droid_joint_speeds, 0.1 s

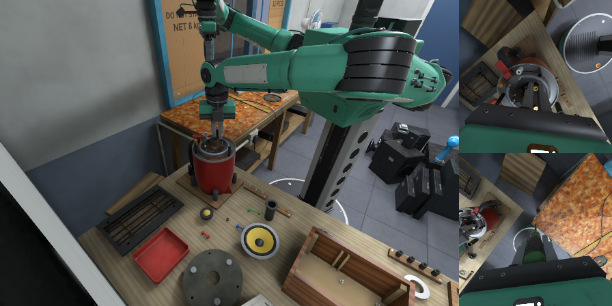R joints 115 57 -88 110 111 -106 -109, 499 -296 401, 0 0 -100, -26 -97 0, 29. L joints 106 11 -109 88 -73 76 142, 583 -30 215, 0 0 -100, -94 35 0, 9. Torso joints 606. Base. Camera 837 516 602, -39 -69 -61, -88 46 4

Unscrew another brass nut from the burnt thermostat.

[0.00, 0.00, 0.00, 0.00, 0.00, 0.00, 0.00, 1.00, 0.03, 0.03, 0.01, 0.01, 0.02, 0.03, -0.02, 0.78, 0.000, 0.000, 0.000, 0.00]
